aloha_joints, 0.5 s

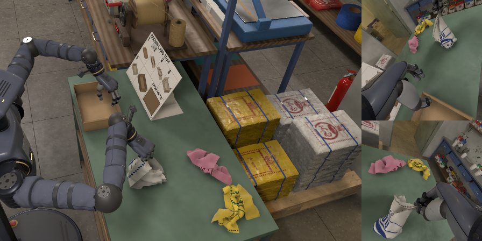R joints 103 34 -89 106 66 -103 107, 559 -145 1062, 5 7 -100, 78 -63 0, 0, tips 16 43 124, 27 51 126, 6 44 123, -10 43 56, -22 42 51. L joints 104 68 -91 112 103 -63 3, 491 231 1051, -7 -6 -100, -73 68 1, 50, tips 15 -14 124, 24 -80 126, 6 -80 125, -10 -40 66, -21 -39 60. Torso joints 659. Base. Camera 226 -1037 2270, 33 62 -72, 93 -36 11
[1.808, 1.192, -1.580, 1.955, 1.797, -1.097, 0.049, 0.52, 0.015, -0.014, 0.124, 0.024, -0.080, 0.126, 0.006, -0.080, 0.125, -0.010, -0.040, 0.066, -0.021, -0.039, 0.060, 1.805, 0.592, -1.560, 1.850, 1.156, -1.797, 1.876, 0.00, 0.016, 0.043, 0.124, 0.027, 0.051, 0.126, 0.006, 0.044, 0.123, -0.010, 0.043, 0.056, -0.022, 0.042, 0.051, 0.659, 0.000, 0.000, 0.000]

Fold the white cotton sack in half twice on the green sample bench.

[1.818, 1.284, -1.554, 1.943, 1.884, -1.146, -0.098, 0.53, 0.015, -0.014, 0.124, 0.024, -0.079, 0.125, 0.006, -0.080, 0.125, -0.010, -0.040, 0.066, -0.021, -0.039, 0.059, 2.081, 0.538, -1.535, 1.820, 1.458, -1.783, 1.707, 0.00, 0.017, 0.063, 0.115, 0.021, 0.038, 0.121, 0.005, 0.038, 0.119, -0.010, 0.044, 0.056, -0.021, 0.041, 0.052, 0.659, 0.000, 0.000, 0.000]
